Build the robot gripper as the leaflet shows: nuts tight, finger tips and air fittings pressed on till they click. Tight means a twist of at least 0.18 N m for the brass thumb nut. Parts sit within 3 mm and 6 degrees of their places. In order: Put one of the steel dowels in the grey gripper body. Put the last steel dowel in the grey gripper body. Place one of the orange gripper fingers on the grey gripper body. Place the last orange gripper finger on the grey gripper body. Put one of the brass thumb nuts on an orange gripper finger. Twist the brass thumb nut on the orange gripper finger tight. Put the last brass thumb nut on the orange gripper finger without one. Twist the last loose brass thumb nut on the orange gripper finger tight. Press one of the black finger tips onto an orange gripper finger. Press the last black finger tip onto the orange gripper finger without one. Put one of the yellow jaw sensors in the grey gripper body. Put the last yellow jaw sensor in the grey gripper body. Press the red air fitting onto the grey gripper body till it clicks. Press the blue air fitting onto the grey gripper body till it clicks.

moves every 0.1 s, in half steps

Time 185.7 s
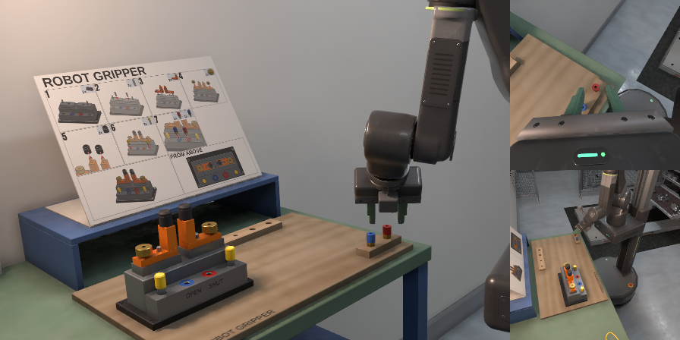C514 R557596519511579560598500482040e565461479

hold
hold
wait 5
R505512504
R506522510
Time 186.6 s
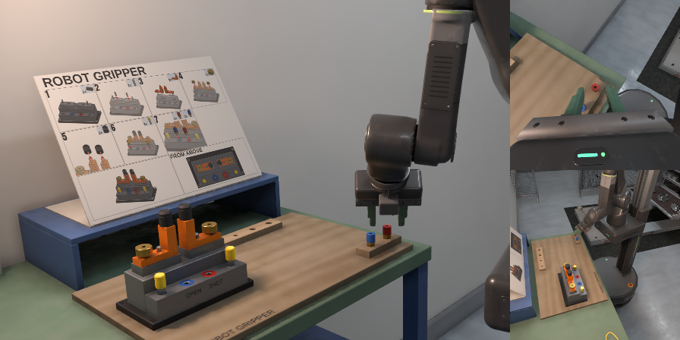C514 R557598520511579560598500482040e564462480

R506526514
R505526513
R504518511
R502508505
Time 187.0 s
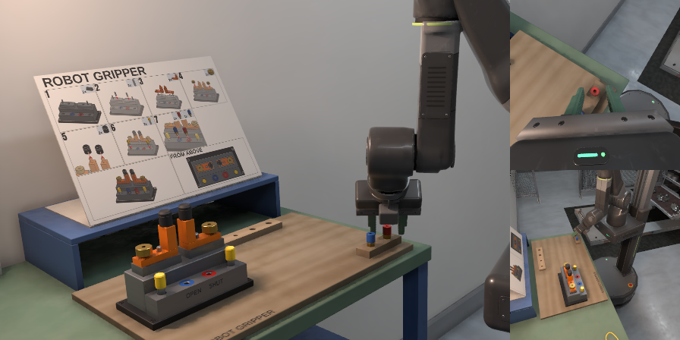C514 R557603523511579560598500482040e558466486

R502504501
hold
hold
R502498501500500500460
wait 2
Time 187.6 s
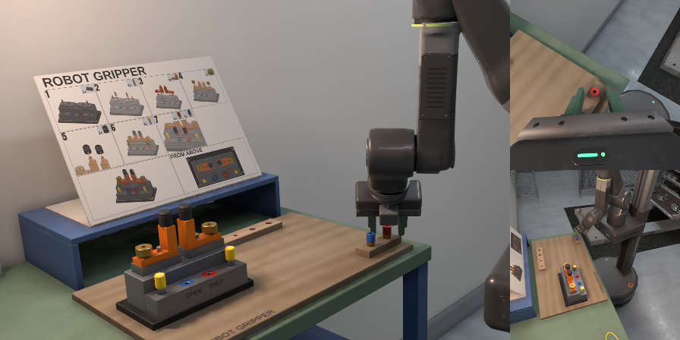C514 R558603523511579560598500482040e558467486

hold
hold
hold
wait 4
R503494499
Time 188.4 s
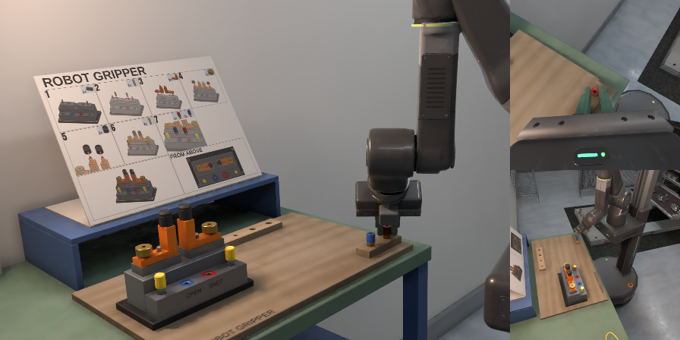C514 R558603523511579560598500482015e558467486

R503488499
R502482501
R500474500
R493462496500498500500
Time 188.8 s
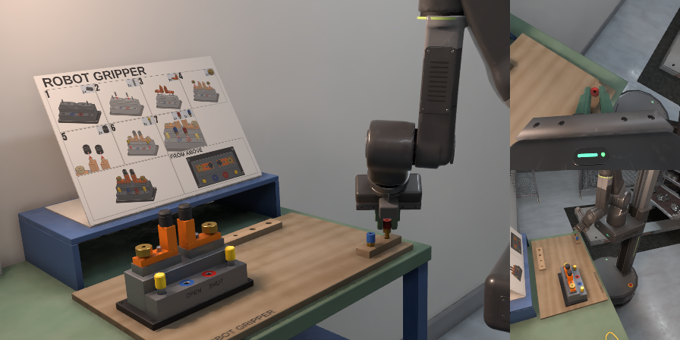C514 R557599523511579560598500482015e562463484

R483454489500494500500
R460446476500488500500
R437444465500480500500
R424450456502476501500
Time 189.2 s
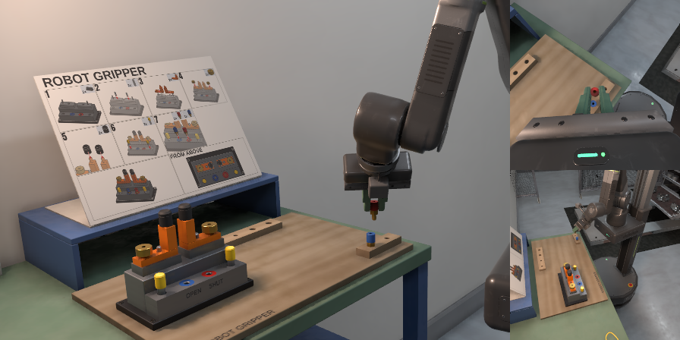C514 R549588518505579561600500492015e574456474

R416458453502472501500
R412466453500470500500
R412470453500472500500
R410476452500472500500
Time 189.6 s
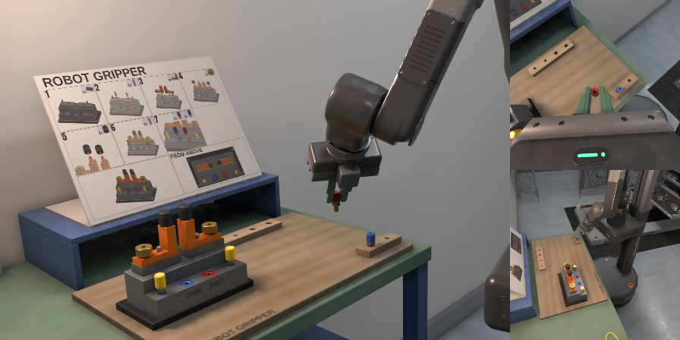C514 R529580507492579561599500513015e578455467

R409482449499470502500
R409486449499470502500
R409488449500470500500
R407494448500468500500
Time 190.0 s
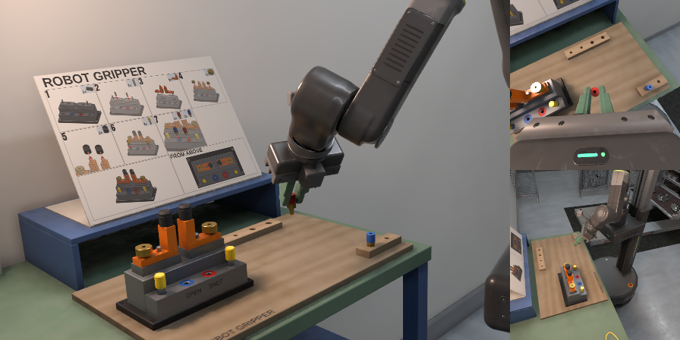C514 R509577496479579558594499535015e574457463

R407500448499468502500
R410508447499470502500
R412516448499470502500
R417530451499472502500
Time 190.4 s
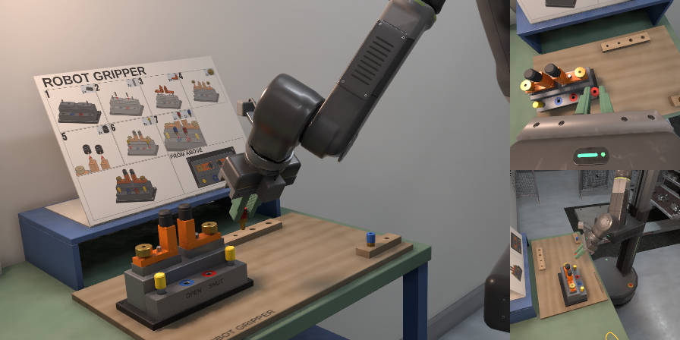C514 R488579484466579551583499556015e565462459

R427542458499476502500
R451548472498482499500
R476544486498490499500
R493528496499496502500
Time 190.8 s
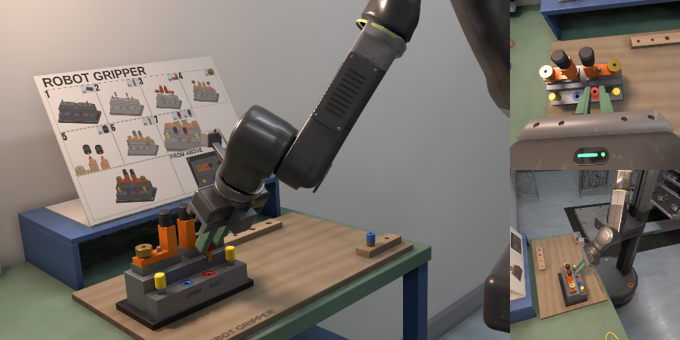C514 R476589477460580546575499567015e554470456

R500512500
R503504499
hold
hold
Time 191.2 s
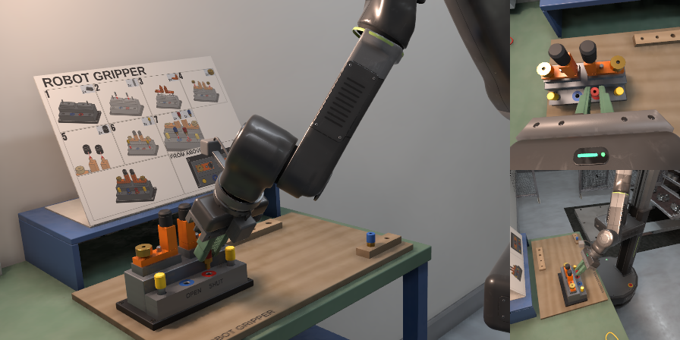C514 R476591477459579545574500567015e553471456

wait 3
R504498502
hold
R504498502
hold
hold
R502502501
R502506501
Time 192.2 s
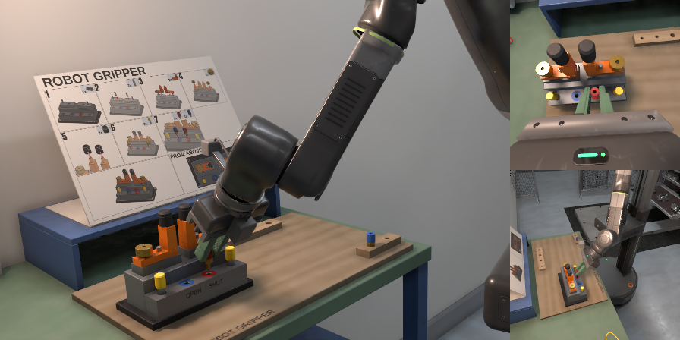C514 R476591477459579545574500567015e553471456

R502508501
R504506502
R504506502
R502506501
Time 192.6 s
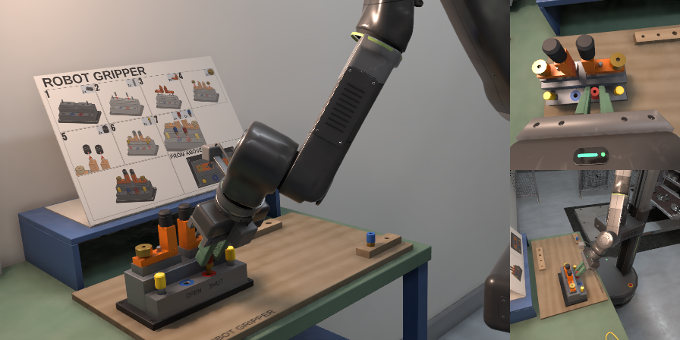C514 R476593477459579545574500567015e551472456

R502510501
R503512499
R503512499
R502510501
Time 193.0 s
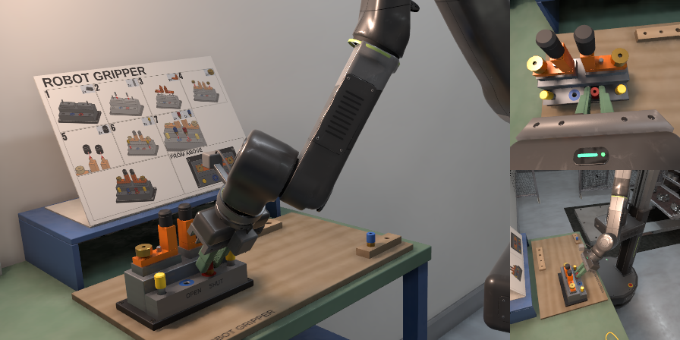C514 R476596477459579546574500567015e549474456

R504508502
R504510502
hold
hold
R502506501
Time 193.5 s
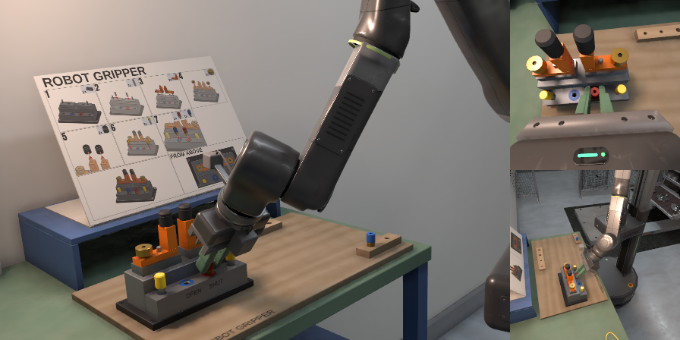C514 R476596477459579546574500567015e549474456

R504500502
R504498502
R504496502
hold
hold
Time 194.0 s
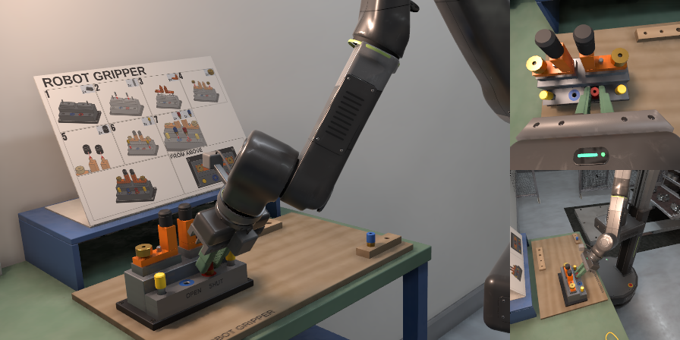C514 R476596477459579545574500567015e549474456

R503496499500500500514
R503496499500500500508
hold
hold
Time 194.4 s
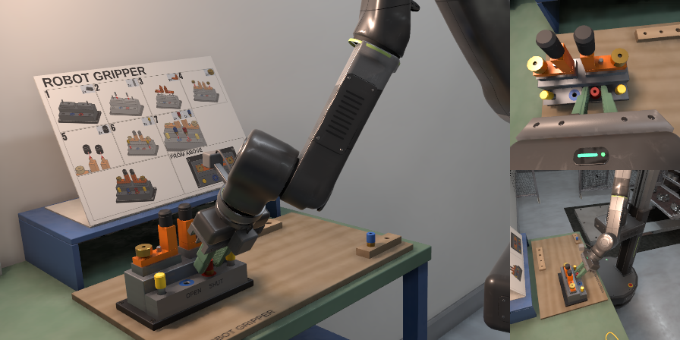C514 R476595477459579545574500567023e550473456

hold
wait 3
R504492500
R508486497
R511478492
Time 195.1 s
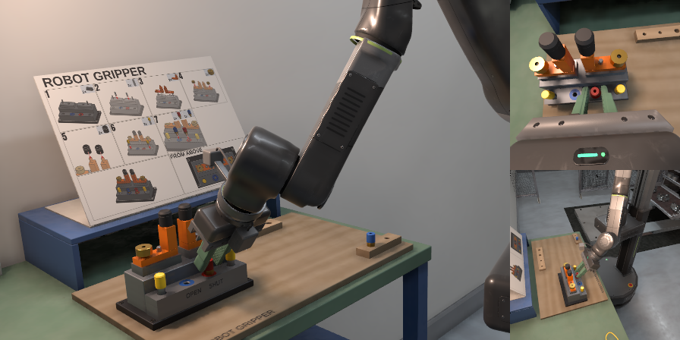C514 R476594476459579545574500567023e551472456

R513470491500500500517
R527462495500504500500
R546460502500510500500
R570466516500520500500
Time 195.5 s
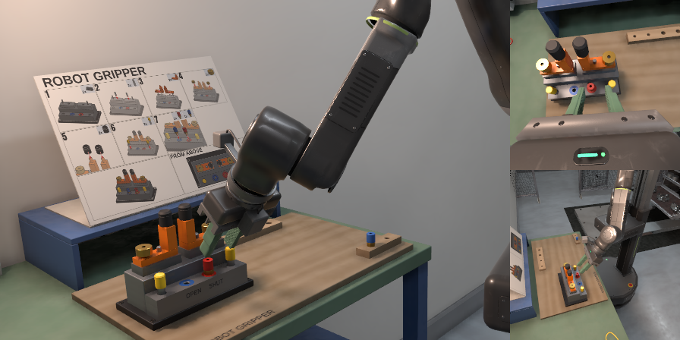C514 R482587475461579547576500564040e558467455

R590474530500528500500
R599484539500530500500
R602492545500532500500
R601500549500534500500
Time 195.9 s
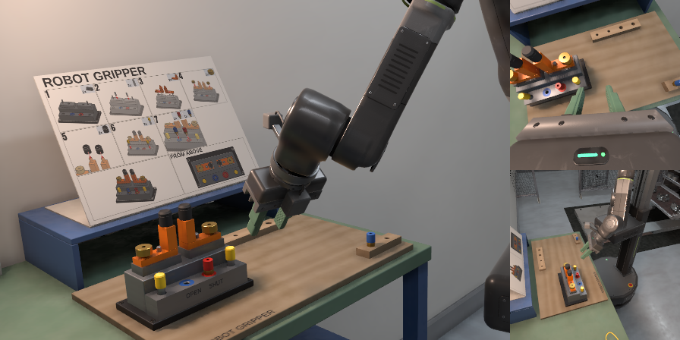C514 R503583483471579554589501546040e568460457

R600504551503534499500
R597508552501532498500
R596512554500532500500
R594518555500532500500
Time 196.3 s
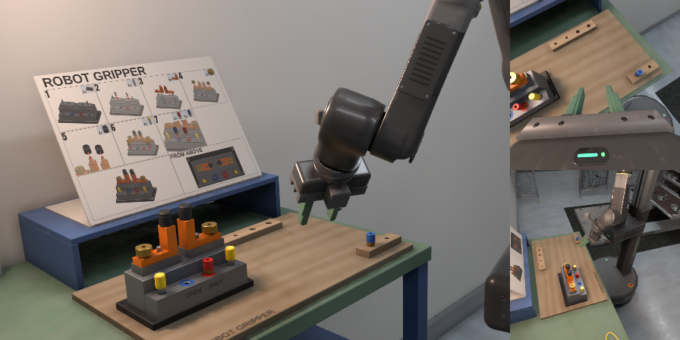C514 R524585494486579560597501523040e573457461

R592522554501532498500
R587528554501530498500
R578534554501526498500
R558536546500518500500
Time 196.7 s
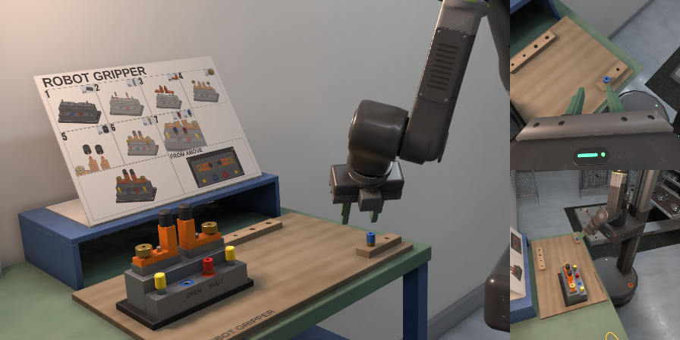C514 R543591506500579562600500501040e570458466

R535534533500512500500
R518524518
R505510507500502500500
R503502504
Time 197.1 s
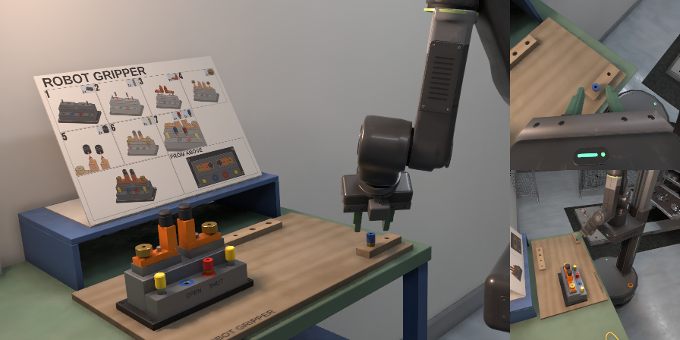C514 R548596511503579561600500495040e564462471

R502500501
hold
hold
R502500501
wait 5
R500500500
hold
hold
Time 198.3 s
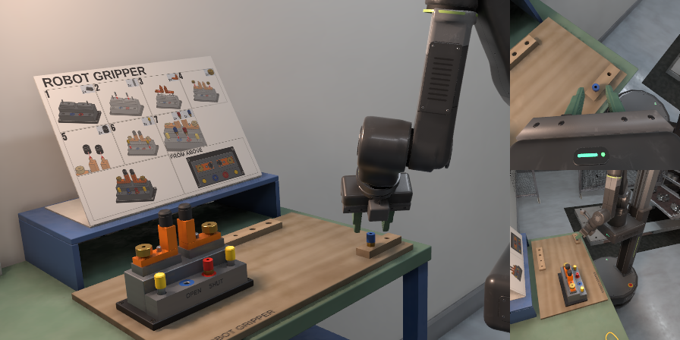C514 R548597511503579561600500495040e564462471

hold
R502510505
R504522511
R504528515
R504526515
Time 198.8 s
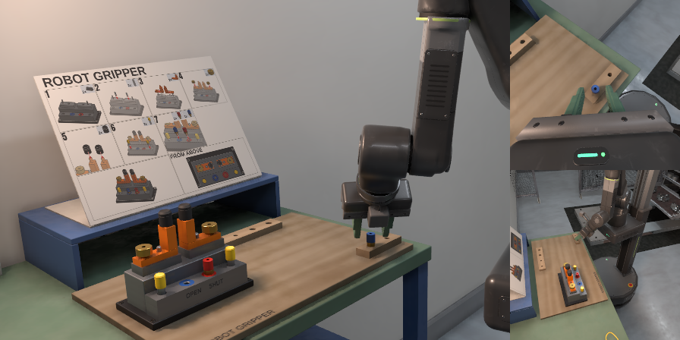C514 R548601513503579562600500495040e559465474

R502518510
R502508505
hold
R502500501
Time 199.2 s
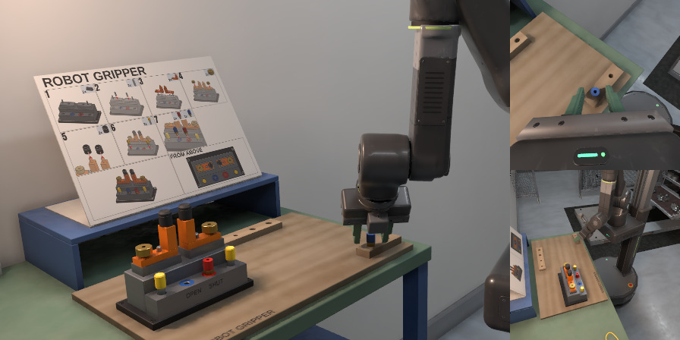C514 R548603515503579561600500495040e556467477

hold
R502500501500500500460
hold
hold
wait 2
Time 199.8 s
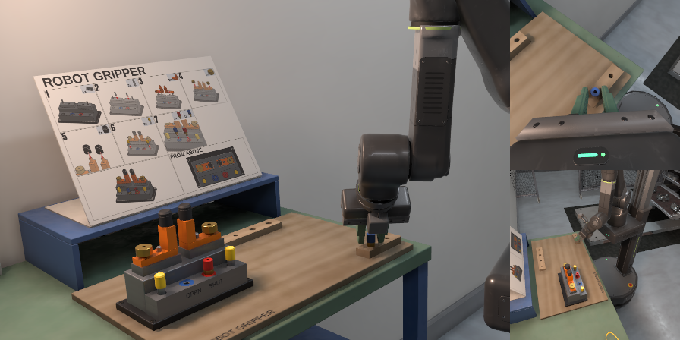C514 R548603515503579561600500495015e556467477

hold
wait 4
R501494498
R501488498
R500480500
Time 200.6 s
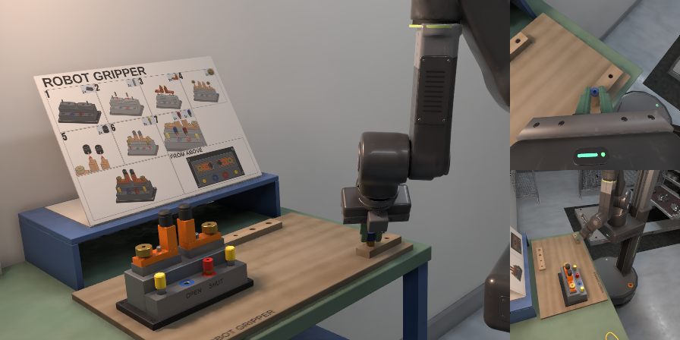C514 R548602515503579561600500495015e557466476

R500474500
R492466494500496500500
R479458488502494501500
R457452474502488501500
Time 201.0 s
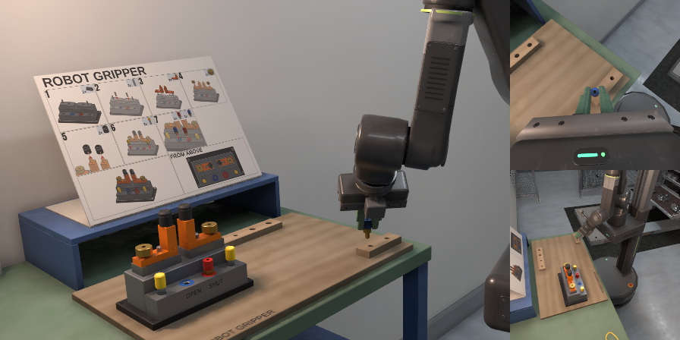C514 R545595513502579562600500497015e565461473

R435450464500482500500
R423456458500478500500
R417462455500476500500
R415468452500476500500
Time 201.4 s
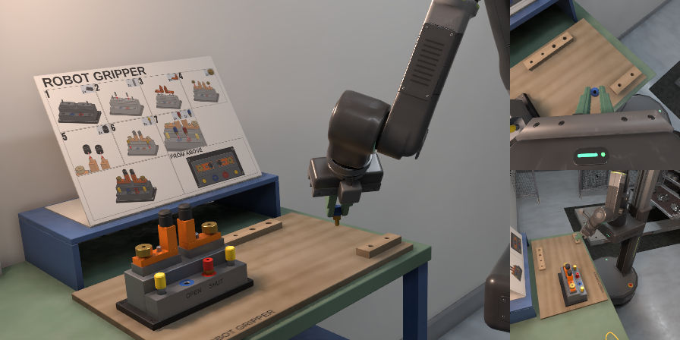C514 R529585504492579561599500513015e572457465

R415472452500476500500
R412476453499474502500
R412478453499474502500
R413482451500474500500
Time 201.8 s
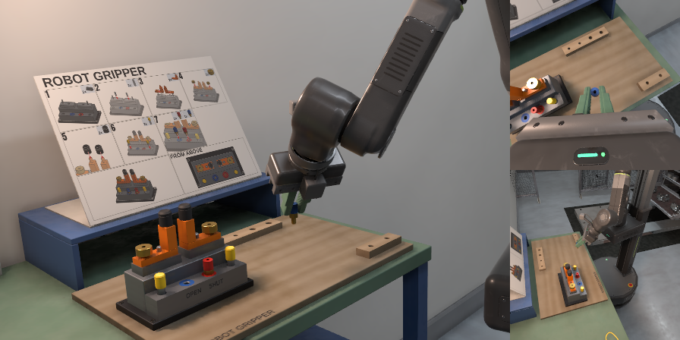C514 R509580493480579558595500532015e571458461

R413486451500474500500
R411492450499474502500
R411496450499474502500
R411504450499474502500
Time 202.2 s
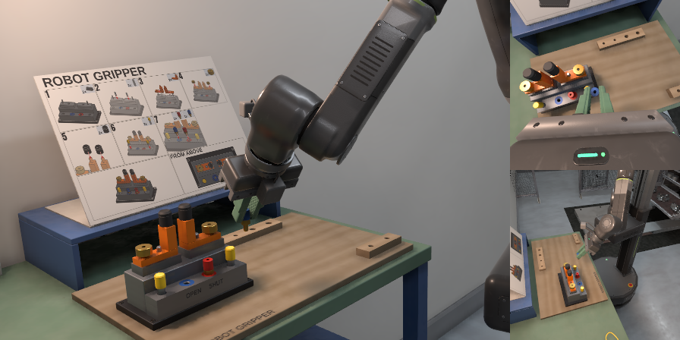C514 R489578482470579553587499550015e565462457

R413512451499476502500
R420526454499476502500
R431538460499478502500
R455544474500486500500
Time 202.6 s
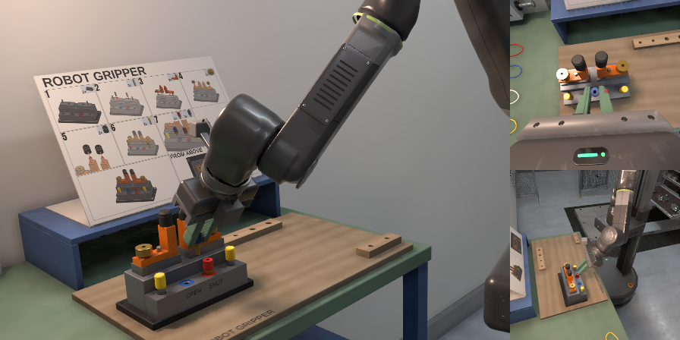C514 R471584471461579547576500565015e554470452

R478542487500492500500
R494528495
R503512499
R504502502
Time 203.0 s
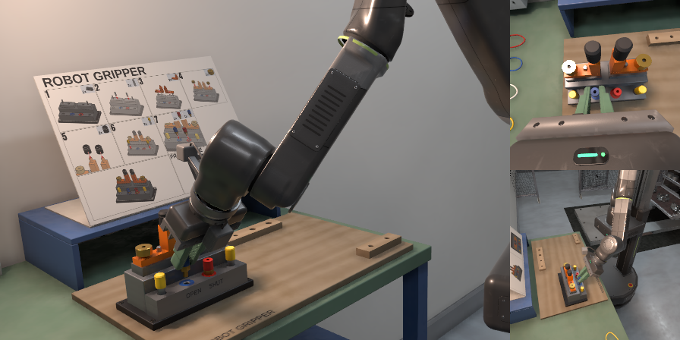C514 R468591469459579546574500567015e550475451

R502500501
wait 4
R504498502
hold
R504498502
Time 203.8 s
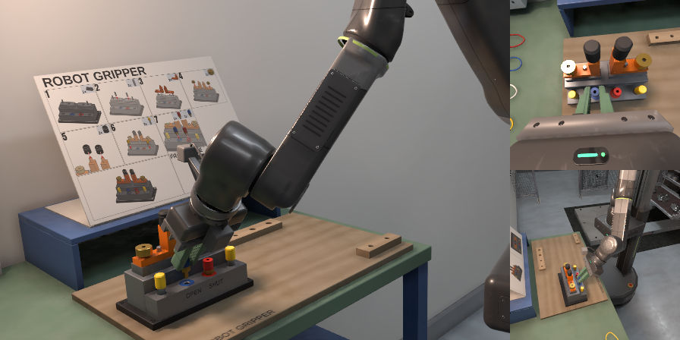C514 R468591469459579546574500567015e549475451

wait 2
R502500501
R502504501
R502508501
R504508502
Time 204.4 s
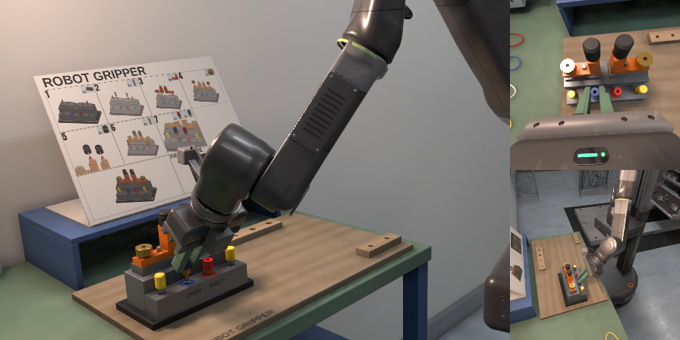C514 R468592469459579546574500567015e549475451

R504506502
R502506501
R502508501
R502510501
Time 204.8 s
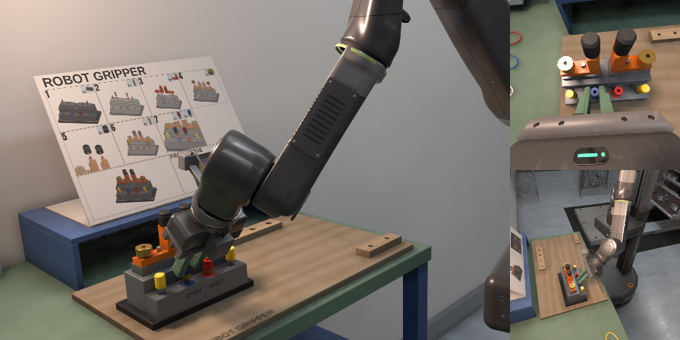C514 R468594470459579546574500567015e547476451

R502512501
R502512501
R504508500
R504508502
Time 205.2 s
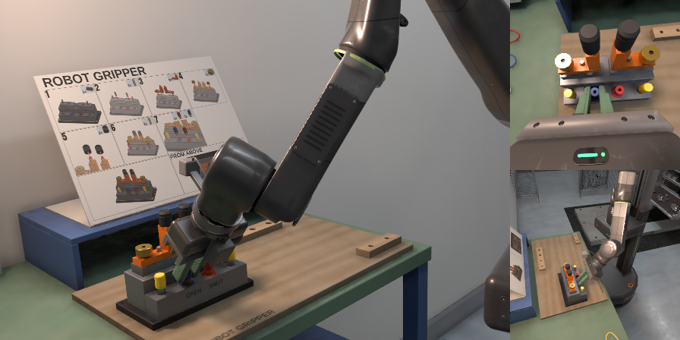C514 R468596469459579546574500567015e546478451

R504510502500500500500
hold
hold
R504504502
R504500502
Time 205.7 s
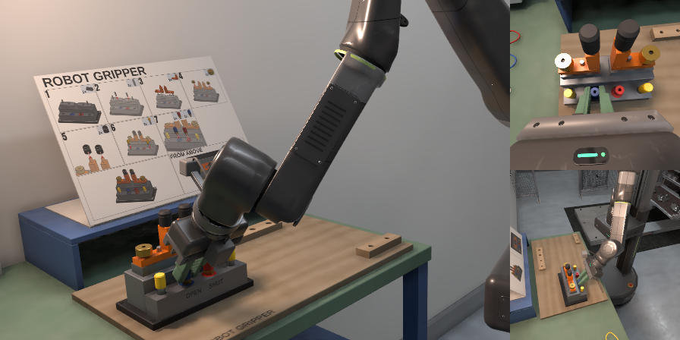C514 R468596469458579546574500567015e546478451

R504498502
R504496502
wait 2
R502496501500500500514
R502496501500500500508
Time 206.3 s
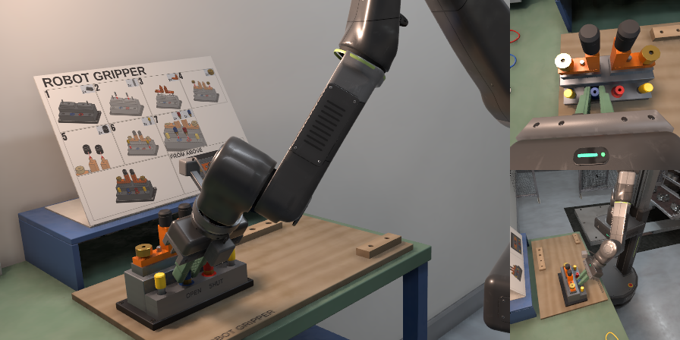C514 R468596469459579546574500567015e546477451

hold
hold
hold
hold
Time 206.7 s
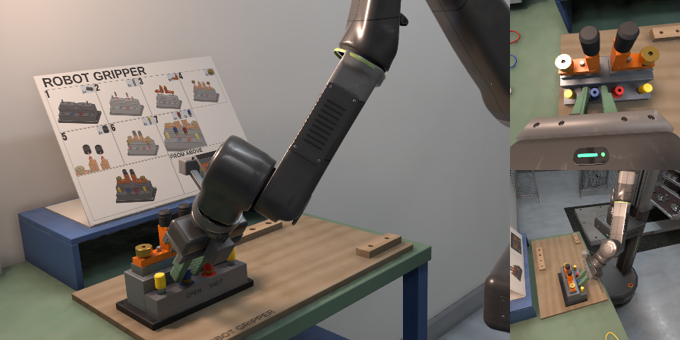C514 R468596470459579546574500567023e547477451

hold
R504498500
hold
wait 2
R506488496
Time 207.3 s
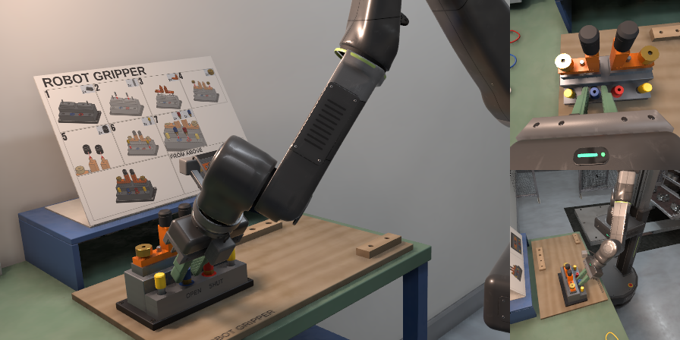C514 R468595469459579546574500567023e547477451

R512474490
R520456481
R529442472500500500540
R535432466500500500540
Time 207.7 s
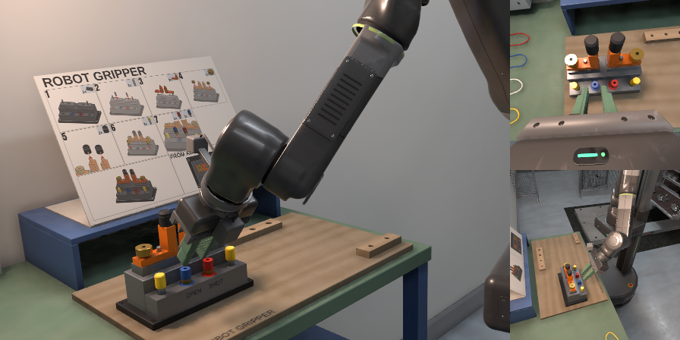C514 R473585464459579546574500567023e554471449

R536430462500500500540
R535434464500500500540
R534442467500500500540
R525458476500500500538
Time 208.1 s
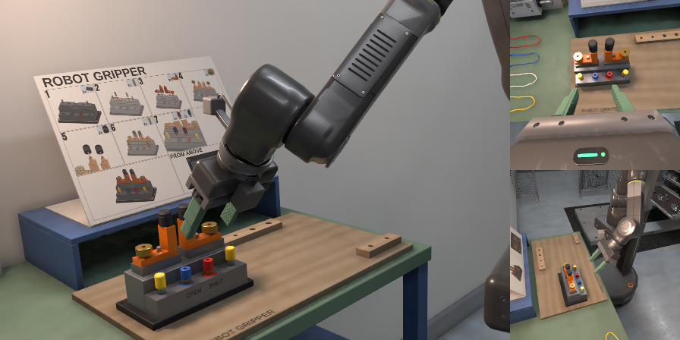C514 R480571456458579545574500568063e567463448

R515474487
R506490496
R503496499
hold
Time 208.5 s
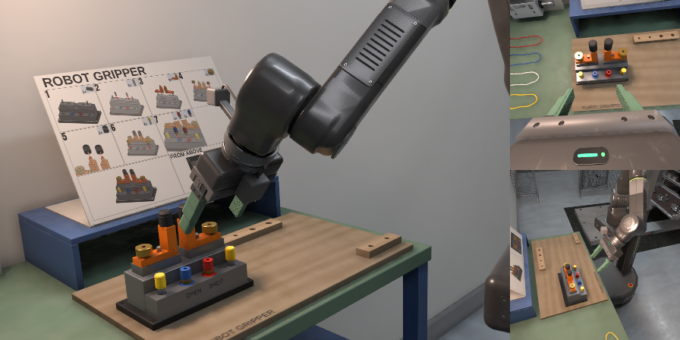C514 R481569455458579545574500567080e569461448

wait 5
R499498502
hold
hold
hold
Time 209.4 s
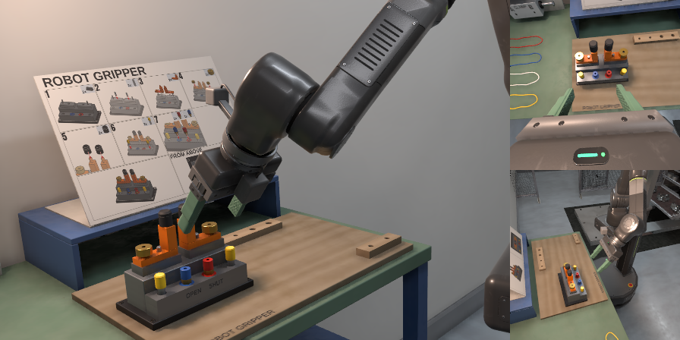C514 R480569455458579545574500567080e569462448

hold
hold
hold
hold
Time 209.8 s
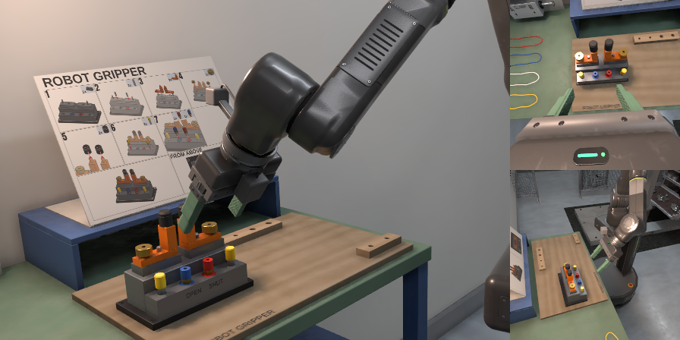C514 R480569455458579545574500567080e569462448

hold
hold
hold
hold
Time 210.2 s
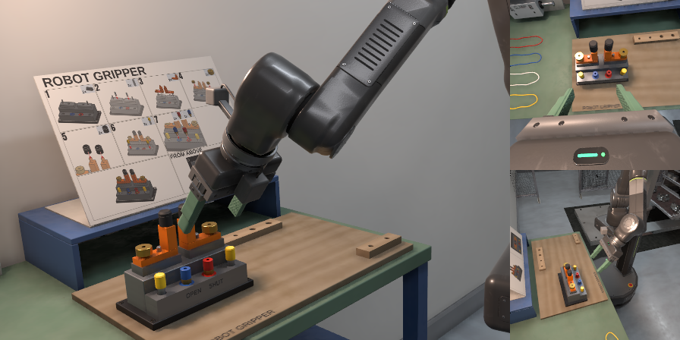C514 R480569455458579545574500567080e569462448

done
